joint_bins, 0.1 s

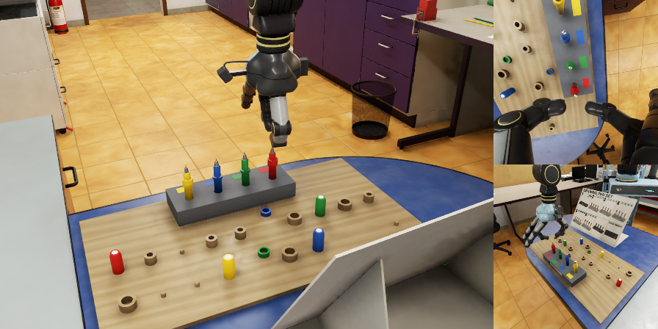R joints 25 43 -12 99 12 36 8, 647 -392 145, 4 -5 -100, 64 -77 6, 30, tips 0 -28 158, 30 124 157, 0 26 160, -30 124 157. Torso joints 530. Camera 254 378 566, 44 -75 -49, -87 -49 -3

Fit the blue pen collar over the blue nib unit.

126 125 126 134 134 122 138 49 128 128 128 128 128 128 128 128 128 128 128 128 128
